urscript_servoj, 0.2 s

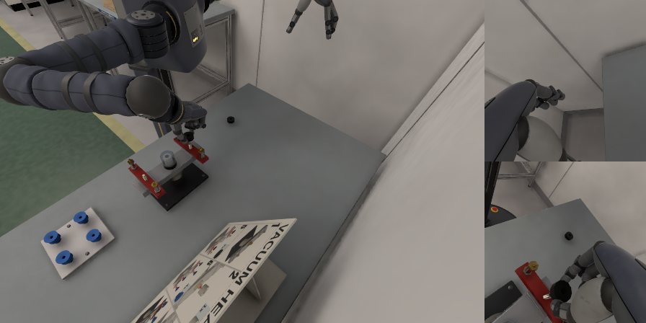R joints 86 115 -79 116 131 -90 -81, 254 -440 150, 1 0 -100, 10 99 0, 13, tips 15 27 124, 15 65 125, 6 45 62, -10 43 56, -22 42 50. L joints 111 4 -79 85 -107 98 -102, 523 -84 313, 0 0 -100, -100 0 0, 96, tips 15 12 123, 21 -106 124, 4 -106 125, -13 -107 122, -28 -104 102. Torso joints 622. Base. Camera 487 -830 587, -12 61 -78, 97 23 3
servoj([1.5010, 2.0103, -1.3867, 2.0278, 2.2881, -1.5645, -1.4155]) # right
rq_move(221) # right
set_thumb([0.015, 0.027, 0.124]) # right
set_index([0.015, 0.065, 0.125]) # right
set_middle([0.006, 0.045, 0.062]) # right
set_ring([-0.010, 0.043, 0.056]) # right
set_little([-0.022, 0.042, 0.050]) # right
servoj([1.9439, 0.0690, -1.3725, 1.4789, -1.8610, 1.7182, -1.7798]) # left
rq_move(0) # left
set_thumb([0.015, 0.012, 0.123]) # left
set_index([0.021, -0.106, 0.124]) # left
set_middle([0.004, -0.106, 0.125]) # left
set_ring([-0.013, -0.107, 0.122]) # left
set_little([-0.028, -0.104, 0.102]) # left
set_torso([0.622])
set_base([0.000, 0.000, 0.0000])

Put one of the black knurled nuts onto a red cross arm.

servoj([1.4971, 2.0117, -1.4000, 2.0285, 2.2824, -1.5531, -1.4260]) # right
rq_move(255) # right
set_thumb([0.016, 0.039, 0.122]) # right
set_index([0.017, 0.052, 0.122]) # right
set_middle([0.006, 0.046, 0.063]) # right
set_ring([-0.011, 0.042, 0.056]) # right
